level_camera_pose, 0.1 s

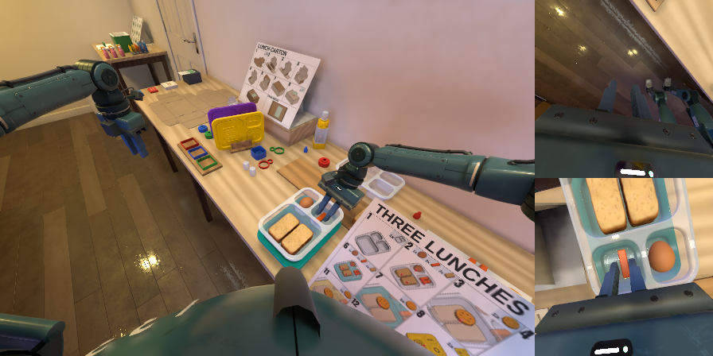R 168 497 349, -35 91 -21, -63 -7 77, 18. L -380 359 476, 0 100 -1, 92 0 -39, 26. Base. Head 6 45. Camera 577, 0 70 71, 100 0 0
R542624337465591479437493577018 L405590369500600499592500461026 B500500500 E500500

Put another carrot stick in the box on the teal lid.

R542616337
